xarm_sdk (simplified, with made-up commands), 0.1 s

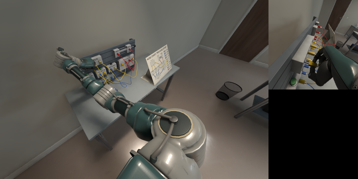R 739 -312 1041, 34 -24 -91, -22 -96 17, 3, tips 17 33 107, 19 57 108, 6 45 62, -10 43 56, -22 42 51. Base. Head -51 48. Camera 105 -64 1451, 42 -52 -74, -78 -63 0
arm.set_servo_cartesian([738.5, -311.7, 1041.4, 169.5, -22.3, -8.7])
arm.set_gripper_position(28)
arm.move_thumb(17.0, 32.9, 107.2)
arm.move_index(18.6, 57.2, 107.8)
arm.move_middle(6.5, 44.8, 62.3)
arm.move_ring(-10.1, 42.9, 56.0)
arm.move_little(-21.7, 41.7, 50.8)
base.move(0.0, 0.0, 0.0)
head.move(-51.0, 47.9)

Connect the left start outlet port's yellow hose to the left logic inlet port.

arm.set_servo_cartesian([741.3, -311.0, 1042.0, 169.4, -22.3, -8.6])
arm.set_gripper_position(0)
arm.move_thumb(17.9, 39.4, 103.7)
arm.move_index(19.7, 50.8, 105.0)
arm.move_middle(6.5, 44.6, 62.5)
arm.move_ring(-10.5, 42.9, 55.9)
arm.move_little(-21.2, 41.7, 50.7)
base.move(0.1, 0.0, 0.0)
